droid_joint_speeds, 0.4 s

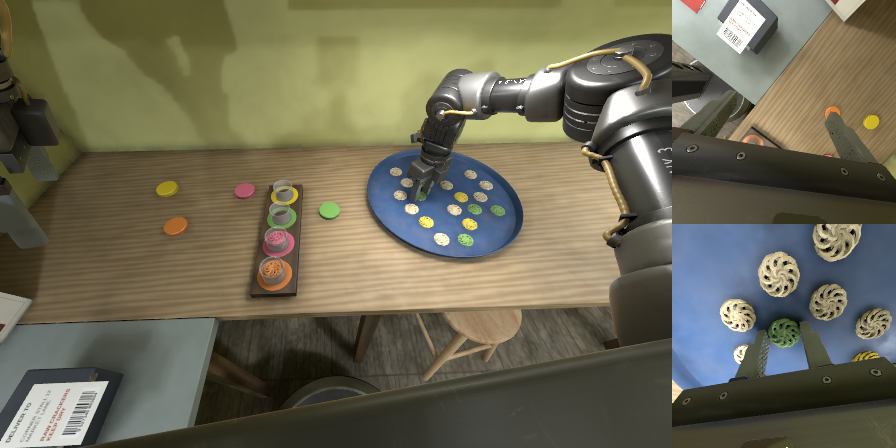R joints 101 30 -125 74 -64 17 -69, 613 -334 20, 0 0 -100, 42 -91 0, 39. L joints 156 25 -133 122 -77 49 93, 383 305 327, -11 28 -95, 93 36 0, 110. Torso joints 655. Base. Head -9 52. Camera 125 -11 545, 61 -9 -78, -15 -99 0

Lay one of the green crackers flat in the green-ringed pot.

[0.21, -0.09, 0.12, 0.14, -0.21, 0.08, 0.17, 0.67, 0.00, 0.00, 0.00, 0.00, 0.00, 0.00, -0.01, 0.00, 0.000, 0.000, 0.000, 0.000, 0.00, 0.00]
